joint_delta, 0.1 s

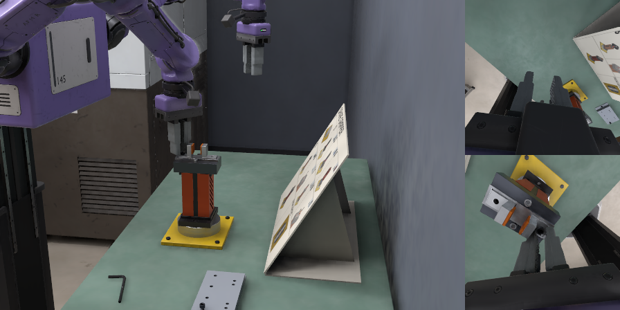R joints 124 9 56 112 99 65 103, 375 10 203, 0 0 -100, -60 -80 0, 14. L joints 147 65 40 109 78 106 -134, 459 338 331, 0 0 -100, 72 -69 0, 28. Torso joints 824. Base. Camera 838 -1147 593, -27 91 -31, 96 28 0

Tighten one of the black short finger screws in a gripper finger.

R500501501500500501489510 B500500500
